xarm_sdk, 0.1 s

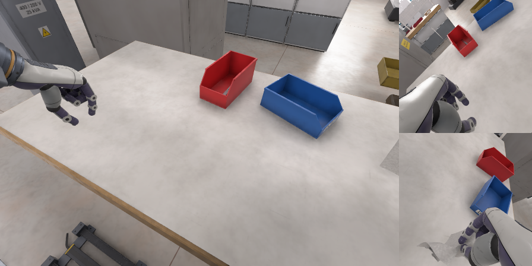R 425 -469 171, -13 -15 -98, 63 75 -20, 0, tips 9 41 122, 19 52 124, 7 45 62, -10 43 56, -22 42 51. L 430 290 193, 0 0 -100, -83 56 0, 13, tips 15 -27 124, 15 -67 126, 6 -44 74, -10 -41 66, -22 -39 59. Base. Camera 129 6 483, 68 5 -73, 8 -100 0
right.set_servo_cartesian([425.0, -468.7, 171.4, -168.6, -0.4, 139.8])
right.set_gripper_position(0)
right.move_thumb(9.2, 41.0, 122.3)
right.move_index(19.4, 51.9, 124.2)
right.move_middle(6.6, 45.0, 62.5)
right.move_ring(-10.5, 42.8, 55.9)
right.move_little(-22.0, 41.9, 51.2)
left.set_servo_cartesian([429.9, 289.9, 193.0, -179.9, 0.2, -124.2])
left.set_gripper_position(114)
left.move_thumb(15.0, -27.2, 124.0)
left.move_index(15.3, -66.6, 125.7)
left.move_middle(6.2, -43.6, 74.1)
left.move_ring(-9.9, -40.7, 65.6)
left.move_little(-21.6, -39.4, 59.5)
base.move(0.0, 0.0, 0.0)

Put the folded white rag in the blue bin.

right.set_servo_cartesian([421.4, -475.0, 171.4, -168.5, -0.4, 139.7])
right.move_thumb(16.3, 56.4, 116.7)
right.move_index(19.7, 35.1, 116.0)
right.move_middle(6.6, 45.1, 62.4)
right.move_ring(-10.7, 43.1, 55.6)
right.move_little(-21.3, 41.1, 51.5)
left.set_servo_cartesian([430.6, 289.8, 192.7, -179.9, 0.2, -124.2])
left.set_gripper_position(113)
left.move_thumb(14.9, -26.5, 124.1)
left.move_index(15.2, -66.3, 125.7)
left.move_middle(6.5, -43.3, 74.0)
left.move_little(-21.4, -39.4, 59.6)
base.move(0.8, 3.9, 0.3)
